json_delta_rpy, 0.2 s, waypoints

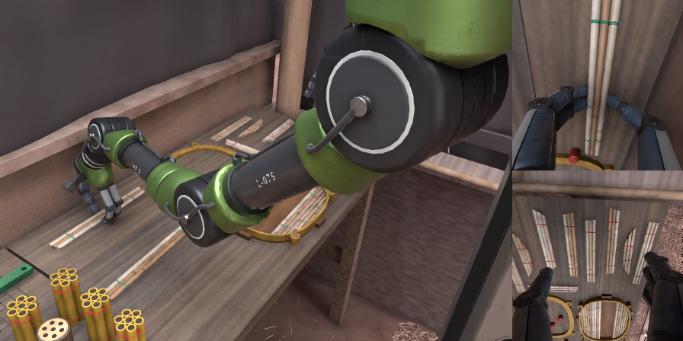R 362 -639 162, 0 0 -100, -100 0 0, 126, tips 0 -75 146, 12 74 147, -12 74 147. L 708 -27 17, 0 0 -100, 99 -11 0, 27, tips 0 22 145, 12 -22 146, -12 -22 146. Base. Camera 52 601 675, 34 -78 -53, -90 -43 5

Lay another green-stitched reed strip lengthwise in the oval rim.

{"right": {"position": {"x": -0.2, "y": 0.3, "z": -0.5}, "rotation": {"roll": -0.2, "pitch": 0.0, "yaw": -0.2}}, "left": {"position": {"x": -16.1, "y": 27.4, "z": 5.6}, "rotation": {"roll": 0.0, "pitch": 0.1, "yaw": 0.0}, "grip": 0.09, "thumb": {"thumb_x": 0.0, "thumb_y": -2.7, "thumb_z": -0.6}, "index": {"index_x": 0.0, "index_y": 1.7, "index_z": -0.4}, "middle": {"middle_x": 0.0, "middle_y": 2.4, "middle_z": -0.6}}, "base": {"forward": 0.1, "left": 0.1, "turn_left": 0.0}}
